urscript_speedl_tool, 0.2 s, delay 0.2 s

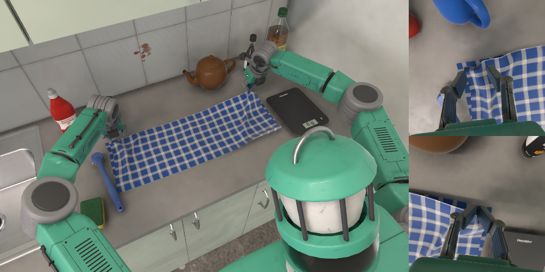R 180 820 874, -12 95 28, 91 0 41, 3. L -321 822 630, -12 95 28, 92 0 39, 38. Base. Camera 884, 0 80 60, 100 0 0

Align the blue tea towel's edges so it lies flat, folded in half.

speedl(in_tool([0.000, 0.000, 0.000, 0.00, 0.00, 0.00]), a=5) # right
rq_move(255) # right
speedl(in_tool([-0.003, 0.004, 0.020, 0.01, 0.00, -0.04]), a=5) # left
rq_move(177) # left
set_base([0.000, 0.000, 0.00])
